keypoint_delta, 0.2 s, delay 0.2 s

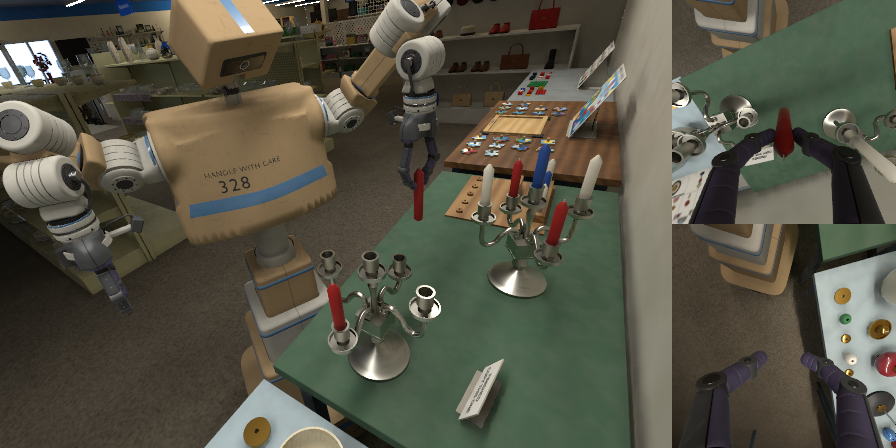R -435 378 426, 0 100 1, 63 0 -77, 38, tips 0 -28 146, 0 27 147. L 140 309 636, 0 100 0, 81 0 59, 15, tips 0 16 145, 0 -16 146. Base. Camera 637, -6 53 85, 99 12 0

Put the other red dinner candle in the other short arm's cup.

R502499502499500500499500500t500500500i500500499 L502500503487500490511500507t500489496i500516493 B506490500
